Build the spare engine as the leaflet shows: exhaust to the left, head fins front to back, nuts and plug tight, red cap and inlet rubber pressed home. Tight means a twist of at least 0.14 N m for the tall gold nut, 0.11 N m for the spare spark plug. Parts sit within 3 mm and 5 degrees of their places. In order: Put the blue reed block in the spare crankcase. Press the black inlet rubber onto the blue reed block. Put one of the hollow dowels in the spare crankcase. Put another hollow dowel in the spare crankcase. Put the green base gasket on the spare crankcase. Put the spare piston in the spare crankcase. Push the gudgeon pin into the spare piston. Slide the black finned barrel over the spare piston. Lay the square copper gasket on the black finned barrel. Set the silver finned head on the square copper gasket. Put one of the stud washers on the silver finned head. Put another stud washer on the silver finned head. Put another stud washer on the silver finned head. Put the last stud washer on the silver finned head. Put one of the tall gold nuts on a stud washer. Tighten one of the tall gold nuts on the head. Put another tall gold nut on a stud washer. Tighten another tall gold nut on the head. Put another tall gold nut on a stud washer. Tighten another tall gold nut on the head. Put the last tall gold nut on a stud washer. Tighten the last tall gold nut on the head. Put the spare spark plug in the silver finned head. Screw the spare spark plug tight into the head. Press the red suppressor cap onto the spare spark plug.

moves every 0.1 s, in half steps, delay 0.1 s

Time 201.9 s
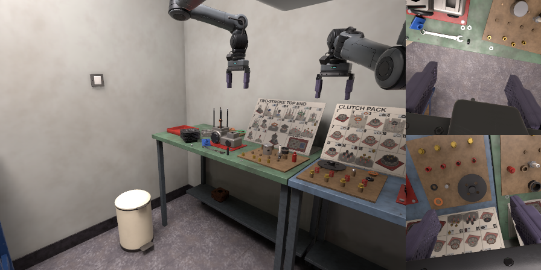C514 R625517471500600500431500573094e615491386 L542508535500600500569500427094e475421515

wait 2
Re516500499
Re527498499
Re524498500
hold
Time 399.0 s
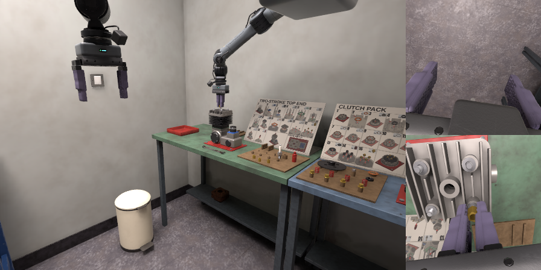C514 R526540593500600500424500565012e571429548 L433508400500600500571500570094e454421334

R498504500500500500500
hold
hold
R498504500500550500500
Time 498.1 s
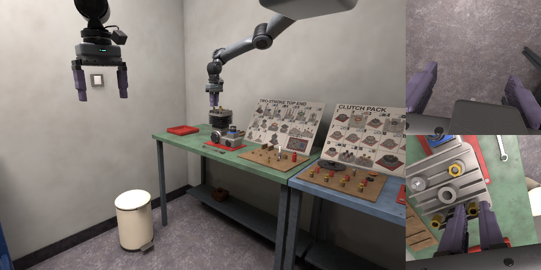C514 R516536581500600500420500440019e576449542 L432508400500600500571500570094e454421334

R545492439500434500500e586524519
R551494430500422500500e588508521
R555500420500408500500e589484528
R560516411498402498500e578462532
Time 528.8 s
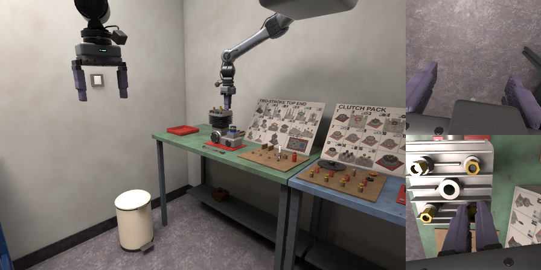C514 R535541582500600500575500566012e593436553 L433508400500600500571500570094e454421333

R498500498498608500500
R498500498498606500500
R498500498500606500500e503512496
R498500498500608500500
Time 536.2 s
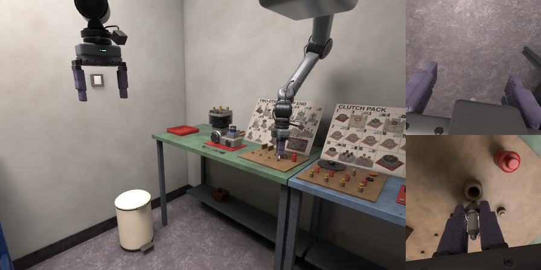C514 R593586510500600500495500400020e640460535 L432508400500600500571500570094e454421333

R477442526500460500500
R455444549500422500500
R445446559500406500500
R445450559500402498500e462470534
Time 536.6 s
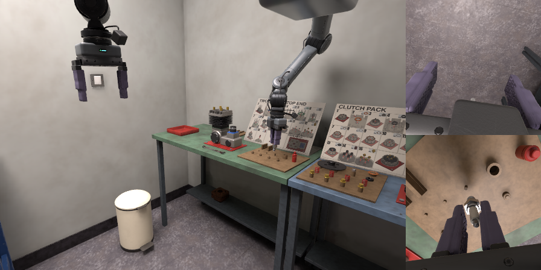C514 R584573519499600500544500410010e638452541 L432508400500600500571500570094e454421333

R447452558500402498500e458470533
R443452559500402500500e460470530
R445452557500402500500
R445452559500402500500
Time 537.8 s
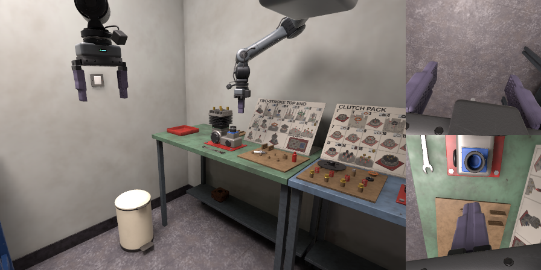C514 R548541558500600500539500592000e610431556 L433508400500600500571500570094e454421334

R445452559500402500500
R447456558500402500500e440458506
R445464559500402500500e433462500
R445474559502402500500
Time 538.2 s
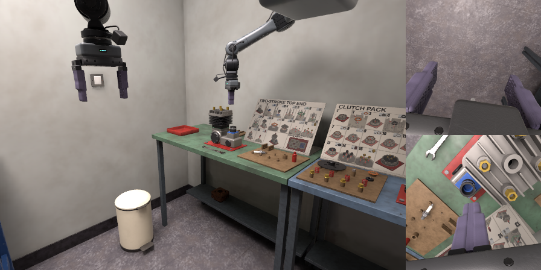C514 R535531572500600500465500594000e596423556 L433508400500600500571500570094e454421334

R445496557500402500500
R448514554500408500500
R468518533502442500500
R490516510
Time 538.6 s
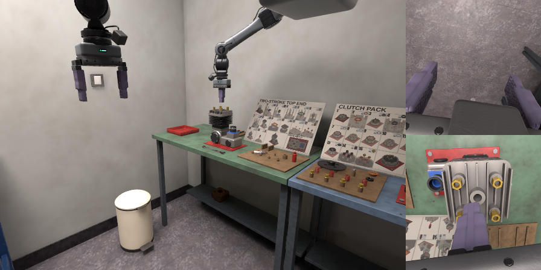C514 R525532583500600500417500555000e580423553 L432508400500600500571500570094e454421334

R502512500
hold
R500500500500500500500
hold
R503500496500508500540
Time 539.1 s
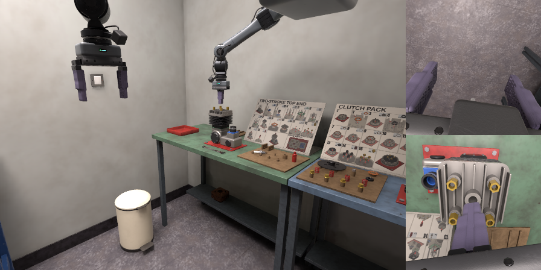C514 R525533583500600500416500555000e580424552 L433508400500600500571500570094e454421334

R513502482498542498500
R527502464499580496500
R532502457499596494500
R532502459499598494500
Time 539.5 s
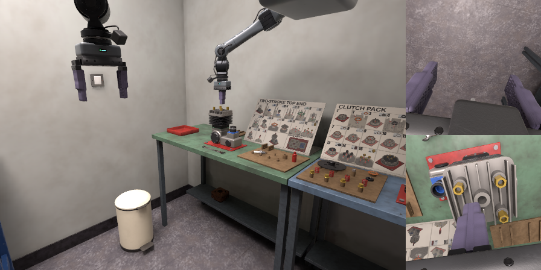C514 R529534577502600499446502584006e587426554 L433508400500600500571500570094e454421334

R530504458501598494500
R530508457503600492500
R530514457503600492500
R530522457503598492500
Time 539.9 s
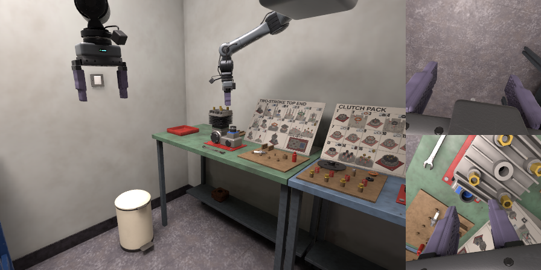C514 R536535568506600497519501598040e595431555 L433508400500600500571500570094e454421334

R530530458504598490500
R530534458506598491500e515528495
R530536457506598491500
R530536457508598489500
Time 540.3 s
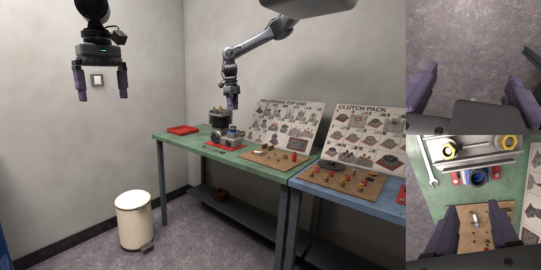C514 R543542558510599495581495558040e599438553 L432508400500600500571500570094e454421333

R530538457508598489500
R530540457510598490500
R532540459510598488500
R530538457510598488500
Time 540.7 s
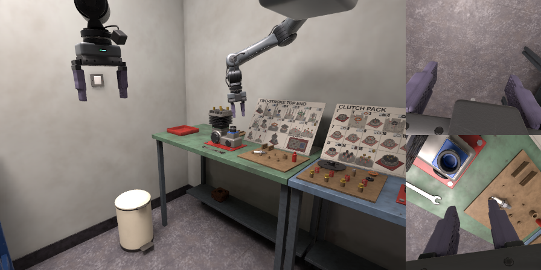C514 R550550549514599493598485485040e603446550 L433508400500600500571500570094e454421334

R530538457512598488500
R532538459515598486500
R530538458515598486500e513530484
R530538458515596486500
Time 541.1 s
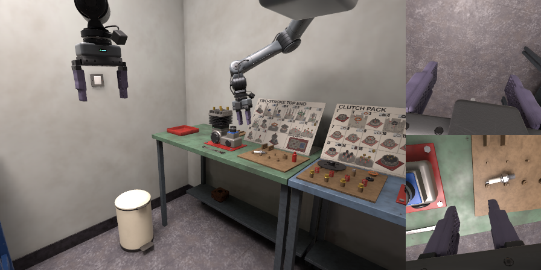C514 R556559539518598491559482421040e607454546 L433508400500600500571500570094e454421334

R532540457517596485500
R530538457517596485500
R528536458519596485500
R525532464519590485500
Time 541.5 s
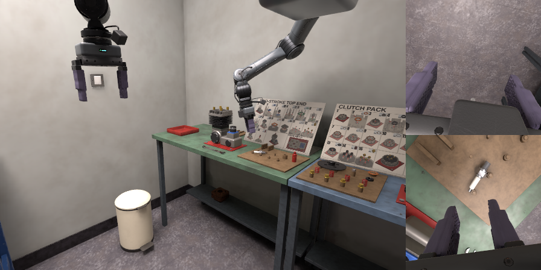C514 R563567530522597489488492401040e610462541 L433508400500600500571500570094e454421333

R516522476510554492500
R508510491502518498500
hold
hold
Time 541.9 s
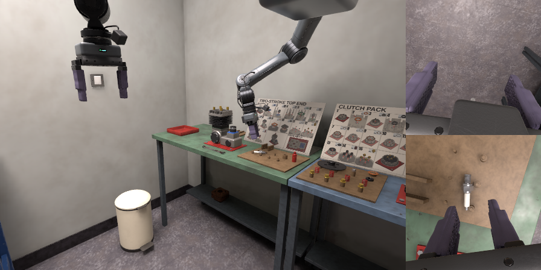C514 R566571526523597488455500411040e611465539 L433508400500600500571500570094e454421333

hold
R500484500
R509476497498502500494
R548496492489520494500
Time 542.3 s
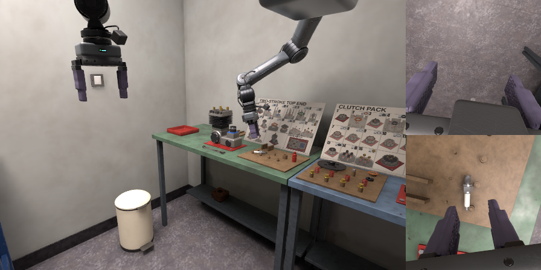C514 R567569525523597487454499411040e613464540 L432508400500600500571500570094e454421333

R592522484478538486500
R615532482473544481504
R604530484475542481500
R563518491486526489500
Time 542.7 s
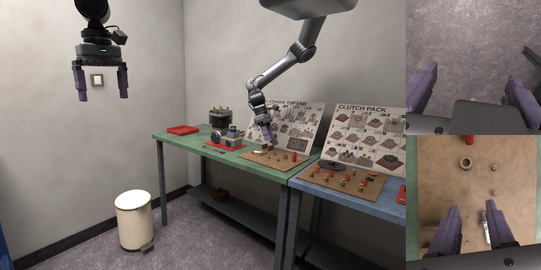C514 R589574522527589463429492430034e623464537 L433508400500600500571500570094e454421333

R521504498
hold
R498500500
hold
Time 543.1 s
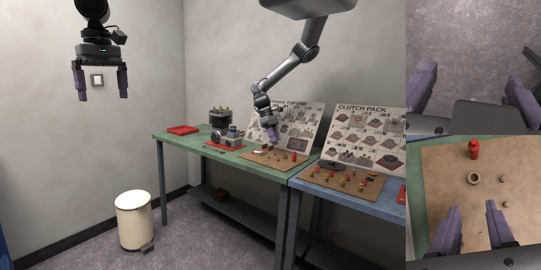C514 R591575521527588460427492433034e624464537 L433508400500600500571500570094e454421333

hold
B501500501
B500500508
B500500522
B500500537
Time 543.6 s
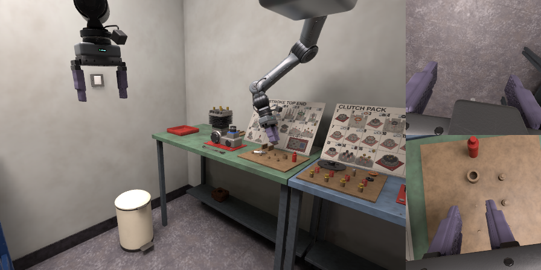C514 R588575522528588461429492430034e621464539 L433508396500600500569500572094e457421330

B499500550
B499500560
B499500566
B499500569
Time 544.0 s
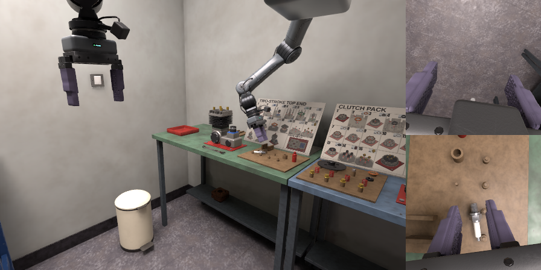C514 R571575523534588467442492419034e600464546 L441508371500600500555500584094e476421311

B499500568
B499500563
B499500554
B500500542
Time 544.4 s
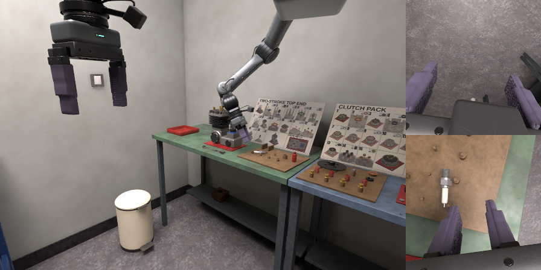C514 R551575521540588474459492409034e575464549 L453508347500600500538500593094e500421294

B500500529
B500500514
hold
hold
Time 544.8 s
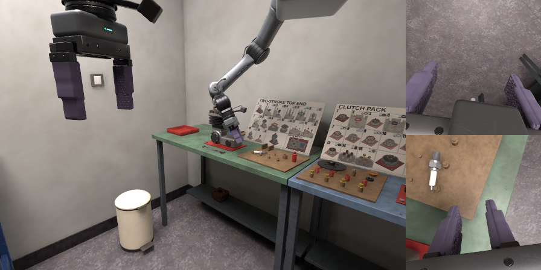C514 R546575520542588476464492407034e568464549 L458508340500600500532500595094e507421291

hold
hold
R546506514495518485500
R590512530489536468500
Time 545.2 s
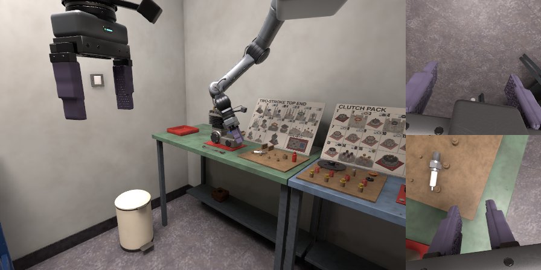C514 R550575521544585472459492409034e569465548 L457508340500600500533500595094e507421291

R608512535490540462500e497508493
R592510530492536464500e476508488
R553506521494520479500e477506490
R521502510497506493500e490500498
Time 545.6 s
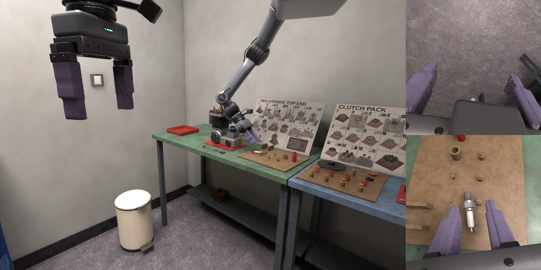C514 R569578527554571455437499423034e567466546 L458508340500600500532500595094e507421291

hold
hold
hold
R505528497502500500487e480516484
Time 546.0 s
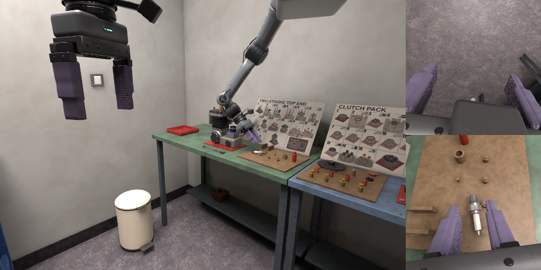C514 R569578528554571455436499423034e567466547 L458508340500600500532500595094e507421291

R509552494e466532464
R505548493500500500500
R502532500
R502526502
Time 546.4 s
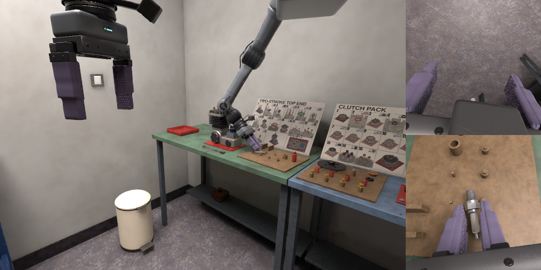C514 R571587527554571455436500423021e560473537 L458508340500600500532500595094e507421291

R500522500
R500514498
hold
hold
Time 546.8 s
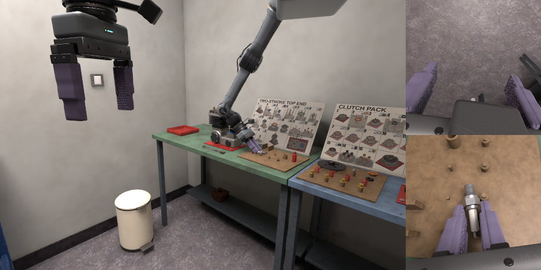C514 R570590526554571455436500423021e556476532 L458508340500600500532500595094e507421291

R501498504500500500479
hold
hold
hold
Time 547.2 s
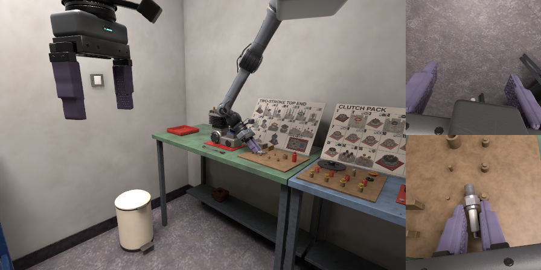C514 R571590527554571455436500423020e556476532 L458508340500600500532500595094e507421291

hold
hold
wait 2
R502476502
R501448506500498502500
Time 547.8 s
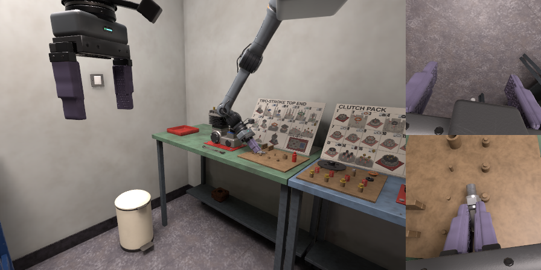C514 R571590526555570455436500423010e559474536 L458508340500600500532500595094e507421291

R491422529494494513500
R477410537485490528500
R460414542478484543500
R452420553474478554500
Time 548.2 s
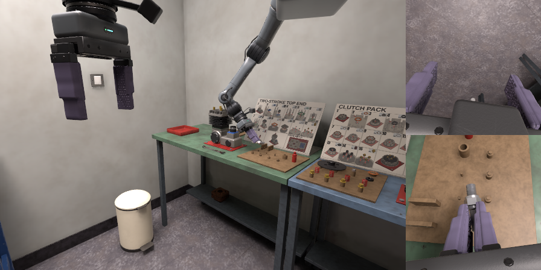C514 R567573532546575453443485419010e575457555 L458508340500600500533500595094e507421291

R447422562477474561500
R446426564481472564500
R446426564485470564500
R446426566489470565500
